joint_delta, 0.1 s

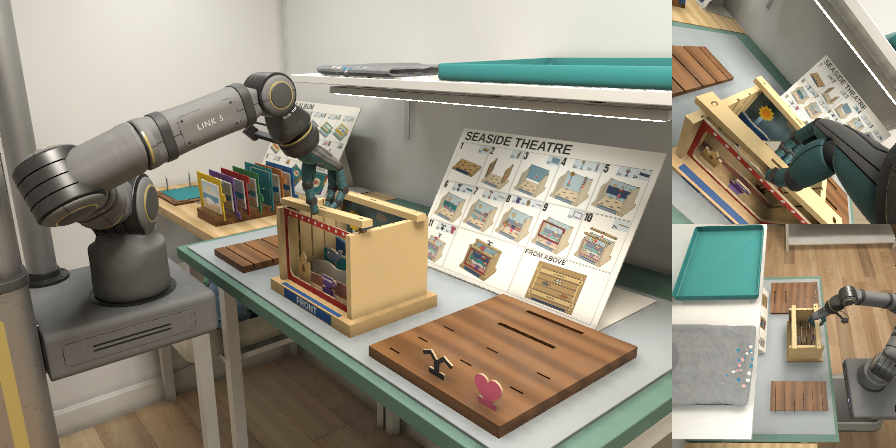R joints 127 74 119 122 -60 70 2, 330 -214 188, -3 1 -100, 100 2 -3, 15, tips 13 25 105, 18 52 106, 4 52 104. Torso joints 474. Base. Camera -195 -1004 445, 55 78 -29, 82 -58 -2

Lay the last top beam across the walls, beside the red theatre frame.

R500506492500501497498486t501517494i499490496m500495498
